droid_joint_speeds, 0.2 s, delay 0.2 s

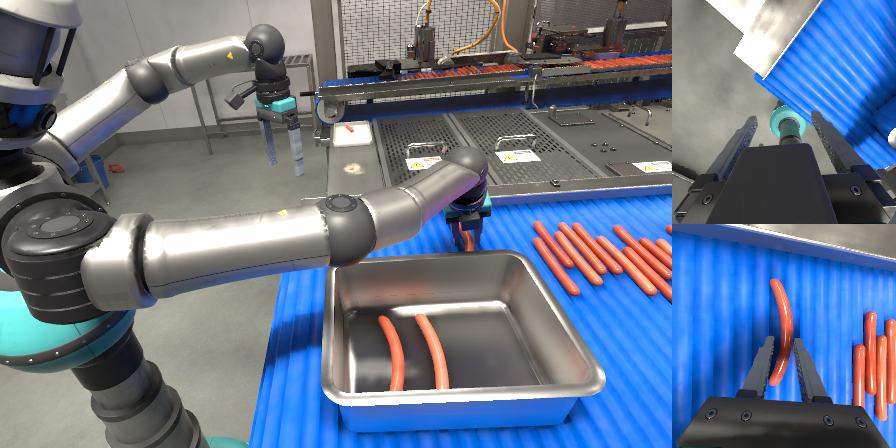R joints 82 35 -81 38 -90 63 -42, 636 -310 24, 42 13 -90, 64 -75 19, 29. L joints 108 16 -89 78 -74 99 -116, 435 6 185, 0 0 -100, 0 -100 0, 80. Torso joints 276. Camera 5 -622 510, 56 63 -54, 71 -70 -8

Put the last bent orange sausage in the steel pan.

[0.00, -0.02, 0.01, -0.03, 0.01, 0.01, -0.03, 0.71, 0.00, 0.00, 0.00, 0.00, 0.00, 0.00, 0.00, 0.00, 0.000]
